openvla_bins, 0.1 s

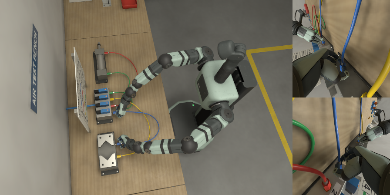R -205 106 1560, -73 26 63, 16 96 -22, 5, tips 17 26 92, 15 48 91, 5 38 52, -8 36 47. L -175 299 1481, -69 49 53, 18 82 -54, 5, tips 15 -26 90, 16 -50 91, 5 -38 53, -8 -36 47. Base. Camera 1522, 6 -40 -92

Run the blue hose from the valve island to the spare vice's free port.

128 128 128 128 128 128 0 128 129 126 128 127 127 128 128 128 128 128 128 128 128 128 128 128 128 0 128 128 128 128 128 128 128 128 128 128 128 128 128 128 128
